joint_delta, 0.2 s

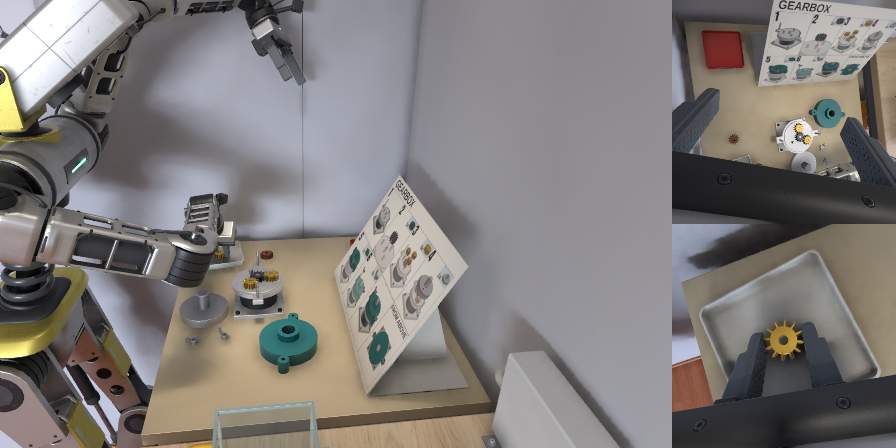R joints 64 -12 -96 79 -121 54 12, 318 258 20, 6 53 -85, 99 -11 0, 32. L joints 154 -16 135 77 63 84 -52, 519 241 475, 45 -36 -81, -32 -92 24, 110. Torso joints 452. Base. Camera 455 -898 655, 13 89 -43, 99 -14 3

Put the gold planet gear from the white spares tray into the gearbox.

R510501508511505511505468 B500500500
